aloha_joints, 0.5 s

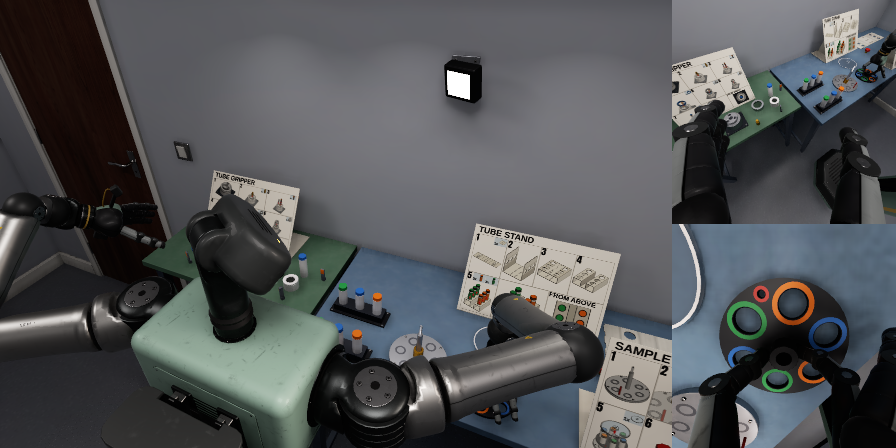R joints 94 53 -126 88 -57 3 -90, 526 -397 27, 1 0 -100, -81 -58 -1, 30, tips 0 -26 145, 23 102 129, 0 22 147, -23 103 129. L joints 96 132 -63 120 -66 47 157, 318 500 453, 70 -46 -54, -58 -81 -6, 126, tips 0 76 145, 23 -74 147, 0 -74 147, -23 -74 147. Torso joints 831. Base. Camera -285 -368 1092, 73 38 -57, 44 -90 -4
[1.682, 2.295, -1.092, 2.098, -1.153, 0.819, 2.736, 1.00, 0.000, 0.076, 0.145, 0.023, -0.074, 0.147, 0.000, -0.074, 0.147, -0.023, -0.074, 0.147, 1.647, 0.922, -2.196, 1.533, -0.997, 0.061, -1.578, 0.23, 0.000, -0.026, 0.145, 0.023, 0.102, 0.129, 0.000, 0.022, 0.147, -0.023, 0.103, 0.129, 0.831, 0.000, 0.000, 0.000]

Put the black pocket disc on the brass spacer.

[1.682, 2.294, -1.092, 2.098, -1.152, 0.818, 2.737, 1.00, 0.000, 0.076, 0.145, 0.023, -0.074, 0.147, 0.000, -0.074, 0.147, -0.023, -0.074, 0.147, 1.649, 0.924, -2.196, 1.536, -0.997, 0.060, -1.577, 0.04, 0.000, -0.014, 0.142, 0.023, 0.096, 0.134, 0.000, 0.004, 0.141, -0.023, 0.094, 0.135, 0.831, 0.000, 0.000, 0.000]
